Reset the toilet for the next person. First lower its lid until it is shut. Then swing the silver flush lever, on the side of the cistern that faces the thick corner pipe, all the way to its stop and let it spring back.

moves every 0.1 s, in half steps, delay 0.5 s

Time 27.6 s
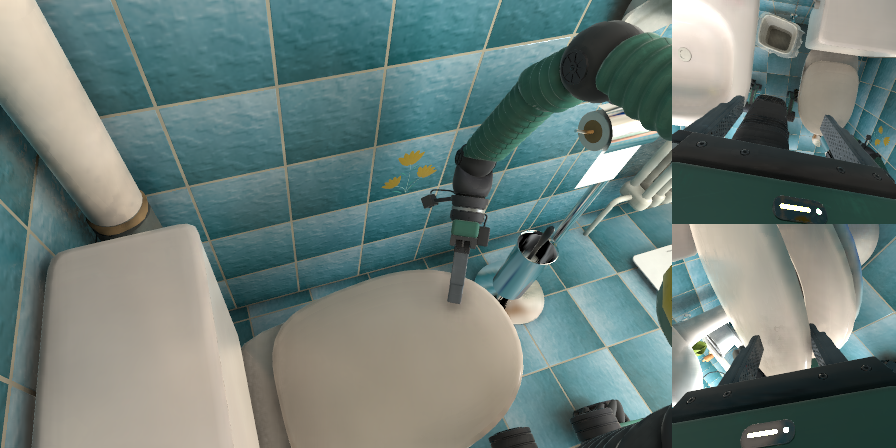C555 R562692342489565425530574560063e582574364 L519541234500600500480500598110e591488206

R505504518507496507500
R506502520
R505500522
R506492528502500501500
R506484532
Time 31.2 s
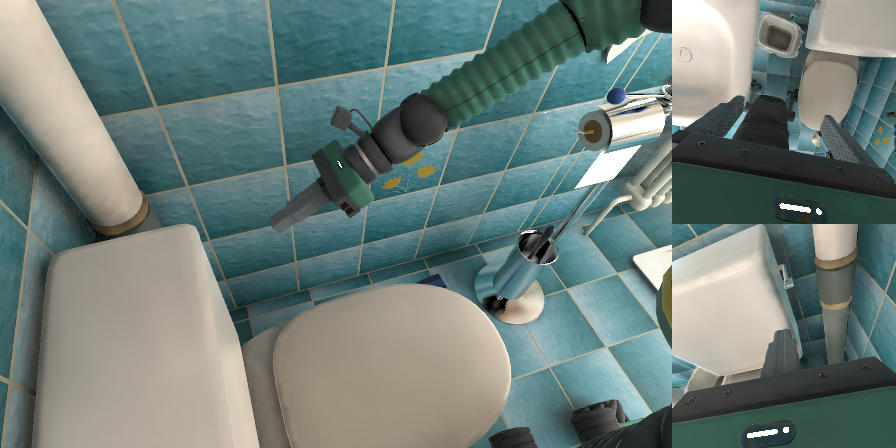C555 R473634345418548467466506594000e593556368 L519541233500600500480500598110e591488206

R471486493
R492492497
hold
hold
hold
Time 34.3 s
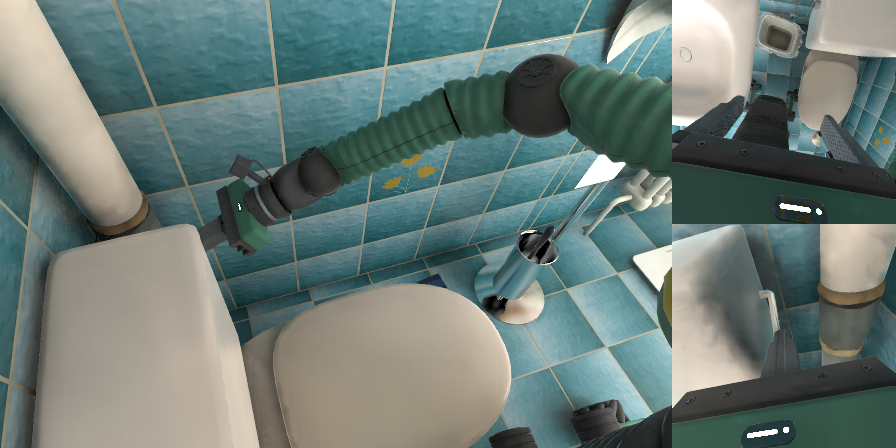C555 R438646339415542470467500594000e563575354 L519541234500600500480500598110e591488206

R583444515499498502540
R596452506499498502540
R599456494500498500540
R586464481500498500540
R567474474498498499540
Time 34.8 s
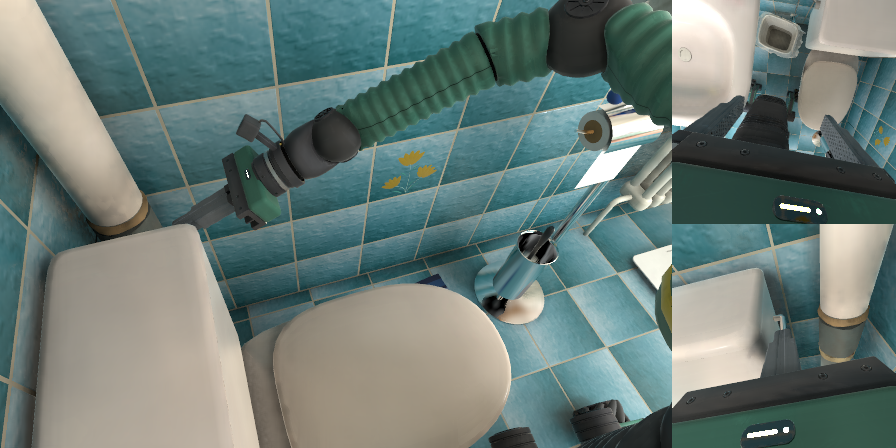C555 R447628340415543471467500595000e574560363 L519541233500600500480500598110e591488206

R538484481498498499540
R515492491500498500540
R504496498500500500539
hold
hold
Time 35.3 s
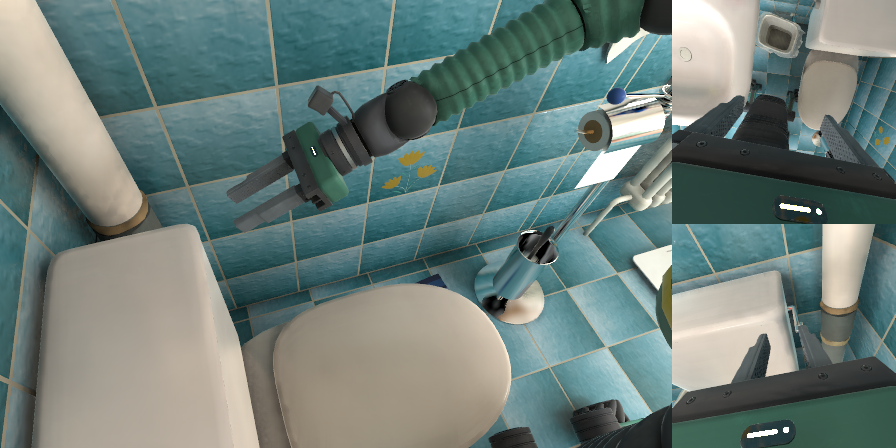C555 R469618338415543470467500594057e597553369 L520541233500600500480500598110e591488206

hold
hold
hold
hold
hold
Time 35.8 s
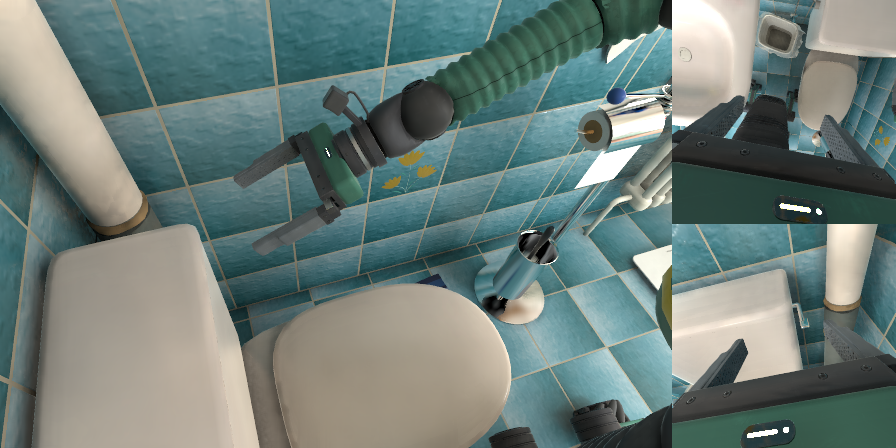C555 R471618337415543470467500594110e598552369 L519541233500600500480500598110e591488206

hold
hold
hold
hold
hold
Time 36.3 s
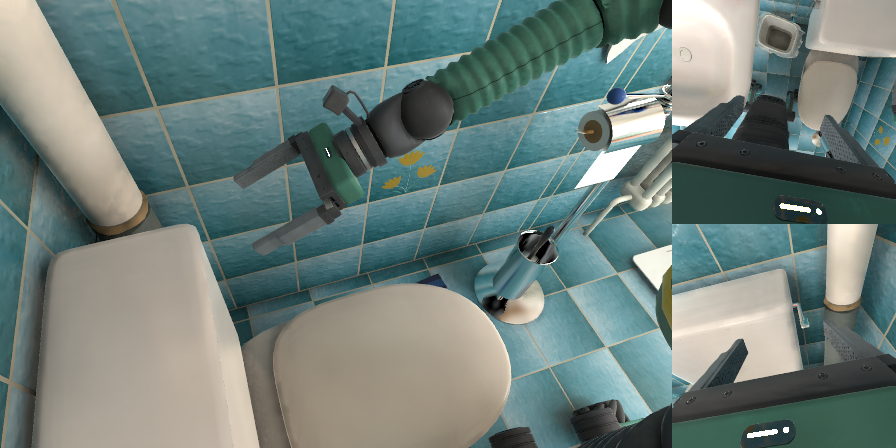C555 R471618337415543470467500594110e598552369 L519541233500600500480500598110e591488206

hold
hold
hold
hold
hold
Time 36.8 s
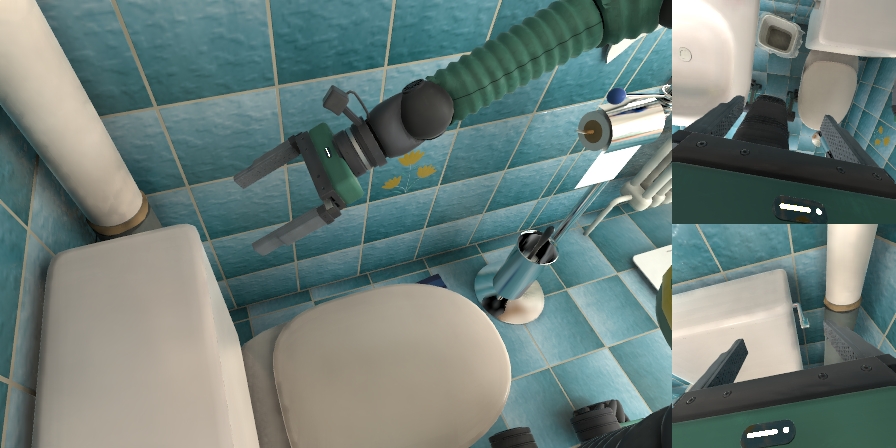C555 R471618337415543470467500594110e598552369 L519541233500600500480500598110e591488206

hold
hold
hold
hold
hold
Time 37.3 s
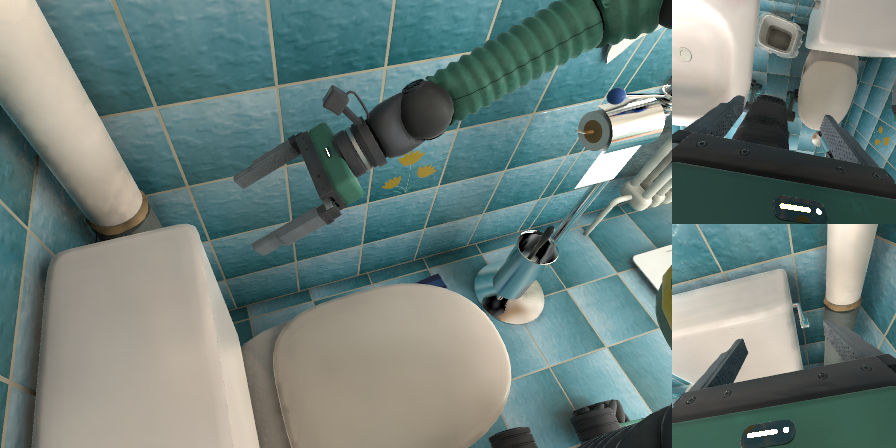C555 R471618337415543470467500594110e598552369 L519541233500600500480500598110e591488206

hold
hold
hold
hold
hold
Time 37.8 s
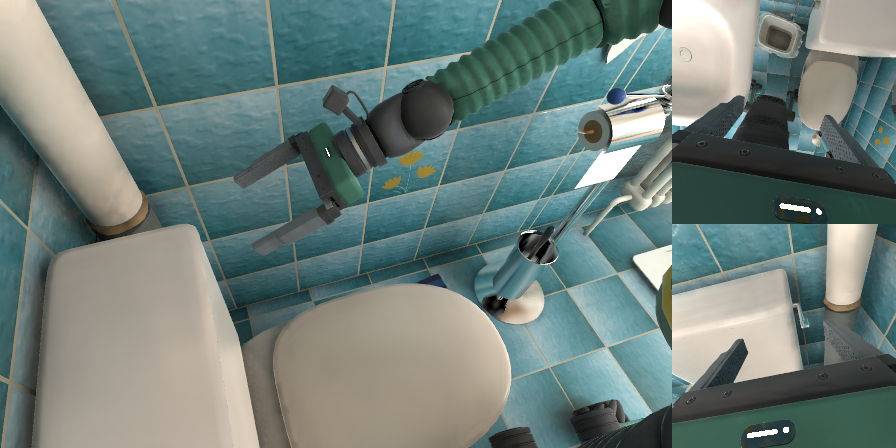C555 R471618337415543470467500594110e598552369 L519541233500600500480500598110e591488206

hold
hold
hold
hold
hold
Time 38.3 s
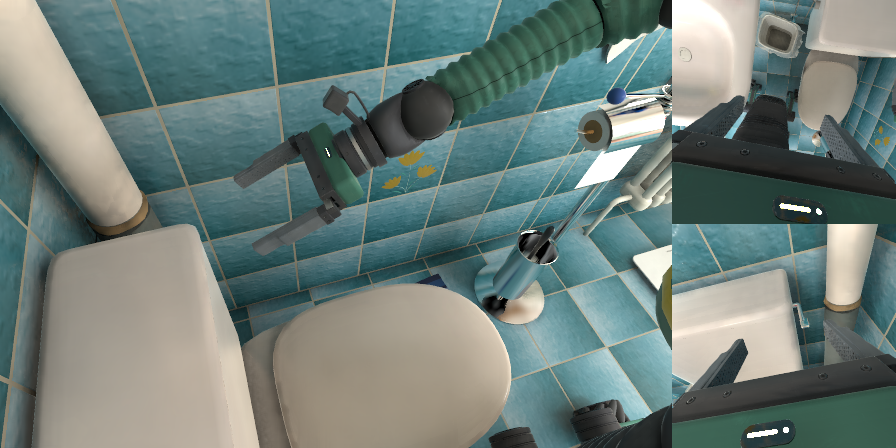C555 R471618337415543470467500594110e598552369 L519541233500600500480500598110e591488206

hold
hold
hold
hold
hold
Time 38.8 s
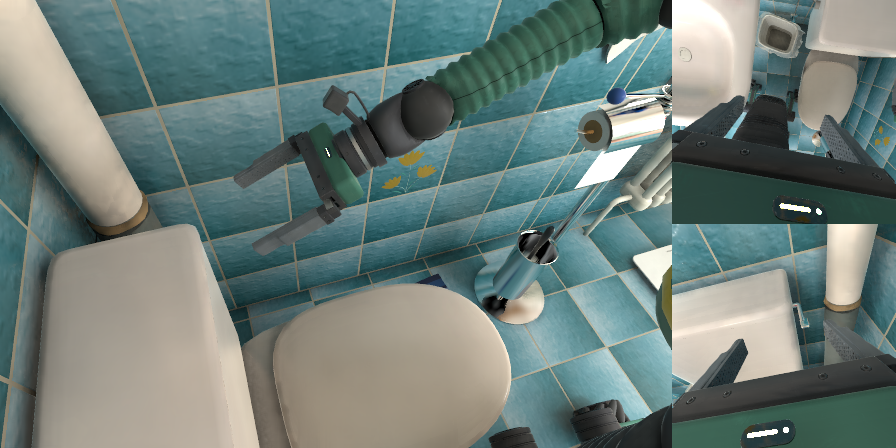C555 R471618337415543470467500594110e598552369 L519541233500600500480500598110e591488206

hold
hold
hold
hold
hold
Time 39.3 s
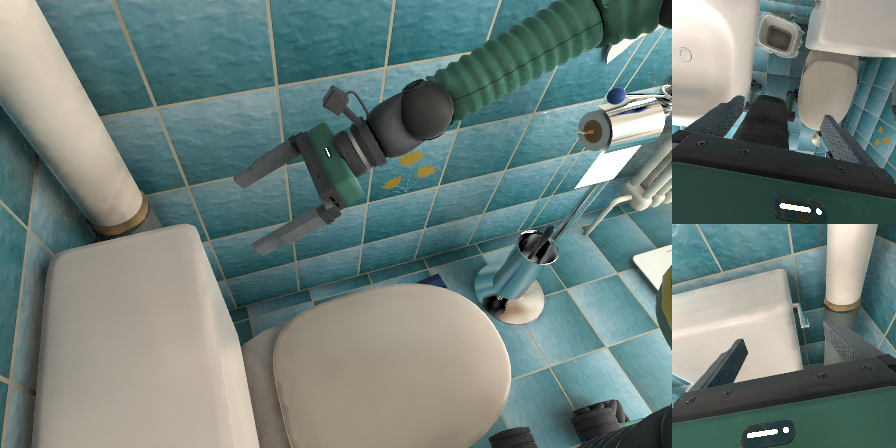C555 R471618337415543470467500594110e598552369 L519541233500600500480500598110e591488206

done
